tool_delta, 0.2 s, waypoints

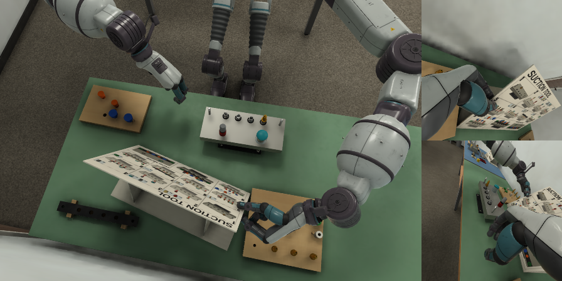R -156 872 516, 0 100 0, 73 0 -68, 32, tips 21 32 153, 34 84 155, 9 85 154. L 59 828 114, -84 21 49, 34 -51 79, 0, tips 22 -51 153, 25 -68 155, 9 -54 83. Base. Camera 1772, -3 93 36, 100 3 0

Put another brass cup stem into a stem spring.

R500500500500500500501t500500500i500500500 L494511505503502499500t502484494i502517494m500500498
